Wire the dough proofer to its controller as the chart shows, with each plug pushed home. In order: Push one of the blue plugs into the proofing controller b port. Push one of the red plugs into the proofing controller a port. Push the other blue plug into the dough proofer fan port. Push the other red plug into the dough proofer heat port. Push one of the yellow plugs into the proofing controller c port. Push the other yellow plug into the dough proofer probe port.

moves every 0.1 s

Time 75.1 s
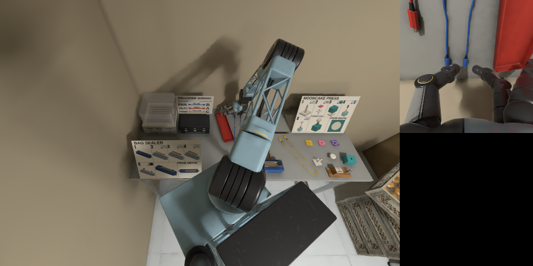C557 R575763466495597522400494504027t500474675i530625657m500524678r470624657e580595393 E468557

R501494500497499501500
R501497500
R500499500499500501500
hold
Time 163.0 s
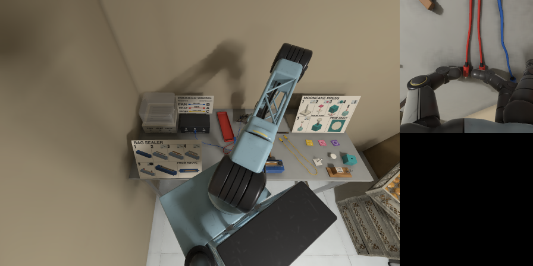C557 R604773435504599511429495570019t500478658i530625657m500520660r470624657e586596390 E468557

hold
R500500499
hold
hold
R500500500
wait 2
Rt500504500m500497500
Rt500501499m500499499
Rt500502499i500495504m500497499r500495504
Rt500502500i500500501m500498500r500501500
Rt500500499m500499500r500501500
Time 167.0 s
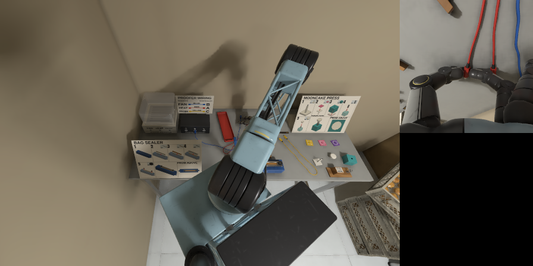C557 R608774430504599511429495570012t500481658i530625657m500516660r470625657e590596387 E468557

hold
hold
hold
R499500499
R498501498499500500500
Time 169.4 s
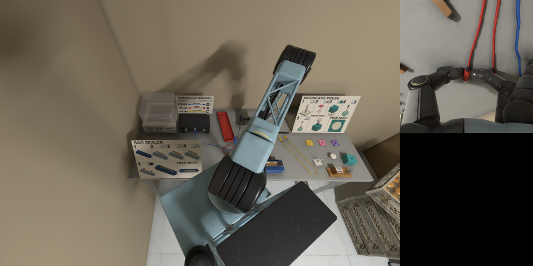C557 R607775430504599510429496570014t500480658i530625657m500518660r470625657e589597389 E468557

Rm500495500
Rt500504500m500495500
Rt500499500m500499500
Rt500500499i500496503m500497498r500497503
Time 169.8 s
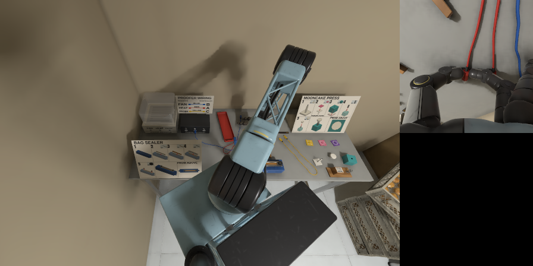C557 R607775430504599510429496570010t500482658i530625657m500515660r470625657e589597389 E468557

Rt500501498i500493506m500495496r500493506
Ri500493506m500496497r500493506
R500501500t500503499i500492506m500495498r500492506
Ri500492506m500496499r500492506
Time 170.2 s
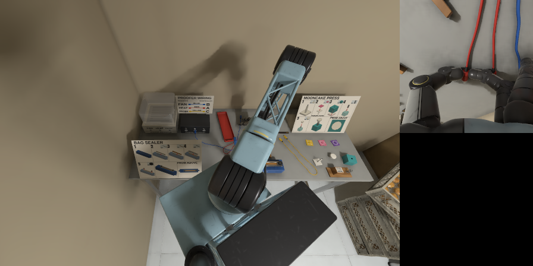C557 R607775430504599510429496570008t500482657i530617663m500514659r470616664e589597389 E468557

R500501500i500492506m500495498r500492506
Ri500492506m500495498r500492505
Rt500503499r500492505
Ri500492506r500492505
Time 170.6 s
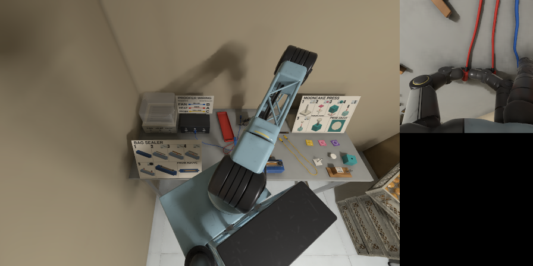C557 R607775430503599510429495570008t500482657i530615665m500514659r470607670e590597388 E468557

Rr500492505
hold
Ri500492505
R501501498
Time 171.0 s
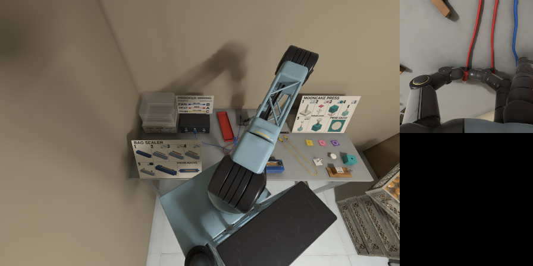C557 R607775430502599511429494570008t500483657i530613666m500514659r470605672e591597387 E468557

R501501498i500492505
Ri500492505
hold
hold
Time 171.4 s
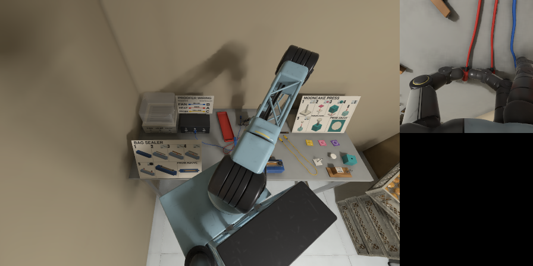C557 R607775430502599511429494570008t500483657i530612667m500514659r470604672e591597387 E468557

R501499499499500499500i500492505
R501498498
R501495498i500492505
R500493498i500492505r500497501
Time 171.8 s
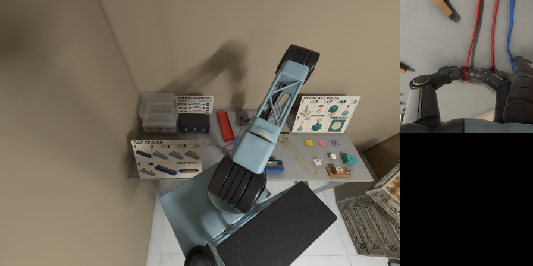C557 R607773430503599511429494570008t500483657i530606671m500514659r470600674e591596387 E468557

R500489499
R500488500499500499500i500495503r500498501
R500487501499499499500r500497501
R499489501499498499500
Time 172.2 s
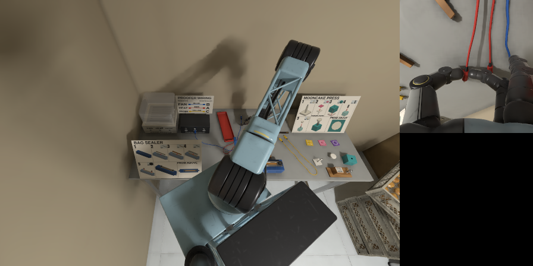C557 R607769430504599510428496570008t500483657i530600675m500514659r470597676e589592387 E468557

R499492500
hold
R500500499
hold
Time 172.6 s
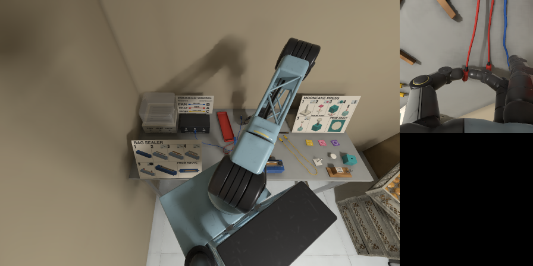C557 R607768430504599509428496569008t500483657i530600675m500514659r470595676e588590387 E468557

hold
R499495499500497500500t500506498i500502499m500491496r500502499
R498491497500495500500t500509496m500486493
R497489495500494500500i500501499r500501500
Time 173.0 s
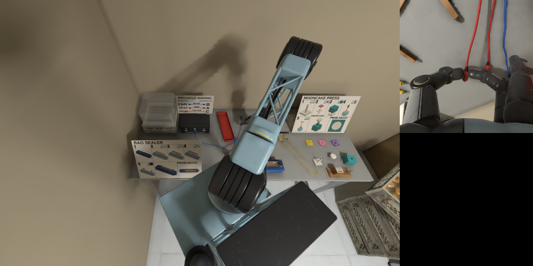C557 R607765429504599509425497566006t500484657i530601674m500513659r470597675e588588386 E468557

R495490494499494500500t500509495m500486492r500499500
R493490493499493500500i500499500r500498501
R492491491499493500500i500497501
R493492491499495500500i500496502
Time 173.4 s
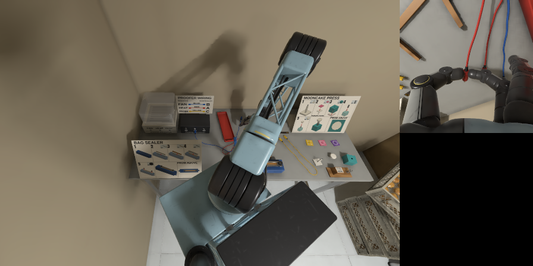C557 R604762426503600509419497558006t500484657i530599675m500513659r470595676e588584385 E468557

R495493493499496500500
R496495496500497500500i500497501r500499500
R497497496500497500500
hold
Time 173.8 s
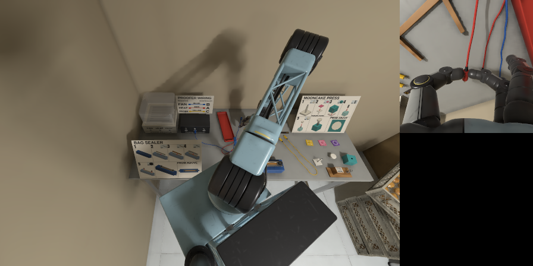C557 R603760424503600509416498555006t500484657i530595676m500513659r470594676e588581384 E468557

R500499499
hold
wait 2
Ri500510495r500510495
hold
